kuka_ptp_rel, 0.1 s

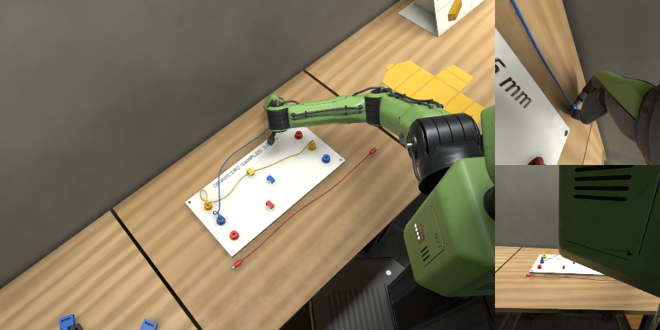R joints -6 50 86 -86 39, 319 -611 14, -55 -36 -75, 62 -78 -7, 0, tips 15 36 123, 16 59 125, 7 44 64, -10 42 57. Torso joints 717. Base. Camera 415 230 1104, 3 -51 -86, -100 4 -6

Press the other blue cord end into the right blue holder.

GRIP(0.0)
